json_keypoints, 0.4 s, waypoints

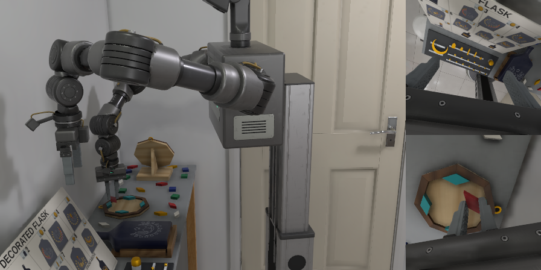R 506 -260 74, 0 0 -100, 98 18 0, 20. L 532 291 395, 0 0 -100, 0 -100 0, 110. Base. Camera 309 1408 814, -9 -95 -29, -99 10 -3
{"right": {"points": [506.1, -259.8, 194.0, 486.3, -263.6, 74.1, 525.2, -256.3, 74.0]}, "left": {"points": [531.6, 291.4, 514.9, 531.6, 226.4, 394.8, 531.6, 356.4, 394.9]}, "base": [0.0, 0.0, 0.000]}

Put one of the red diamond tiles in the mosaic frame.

{"right": {"points": [517.5, -254.5, 176.3, 501.4, -258.6, 56.2, 535.1, -250.6, 56.4]}, "left": {"points": [531.9, 291.3, 515.2, 531.8, 226.2, 395.3, 531.8, 356.2, 395.2]}, "base": [0.0, 0.0, -0.001]}
